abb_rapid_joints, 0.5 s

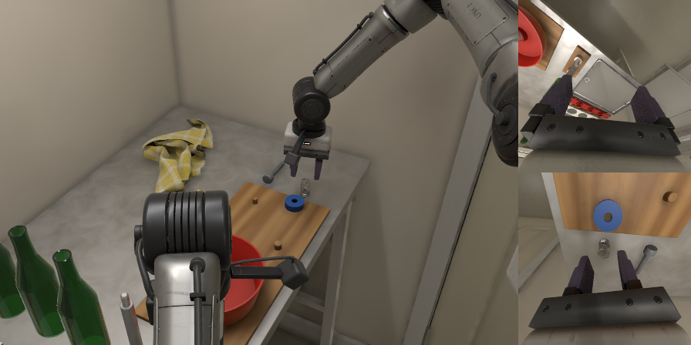R joints 10 101 -59 99 97 -41 103, 263 -642 74, 0 0 -100, 97 -24 0, 40. L joints 73 5 -71 98 75 -109 88, 444 -73 269, 0 0 -100, 0 100 0, 94. Torso joints 585. Camera 390 266 769, -2 -79 -61, -100 3 0
T_ROB_R: MoveAbsJ [9.7,101.2,-58.5,98.8,96.9,-40.7,102.5], vmax, fine, tool0;
T_ROB_R: g_MoveTo 40.3;
T_ROB_L: MoveAbsJ [73.4,4.9,-71.4,98.0,75.2,-108.7,88.0], vmax, fine, tool0;
T_ROB_L: g_MoveTo 94.0;
Set_torso [585.0];

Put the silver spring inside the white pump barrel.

T_ROB_R: MoveAbsJ [9.1,98.5,-58.6,96.8,95.1,-40.1,102.9], vmax, fine, tool0;
